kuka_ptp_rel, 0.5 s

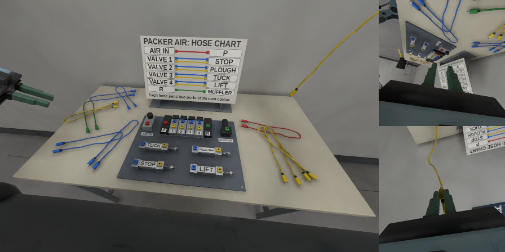R joints 160 42 -80 55 85 -94 13, 573 -411 662, 77 1 -64, -2 100 0, 12. L joints 106 83 -73 74 134 -89 -77, 469 516 253, 25 -70 -67, 94 34 0, 25. Torso joints 435. Base. Head 5 50. Camera 175 7 521, 64 6 -76, 9 -100 0

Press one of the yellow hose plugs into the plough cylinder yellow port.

R: GRIP(0.0)
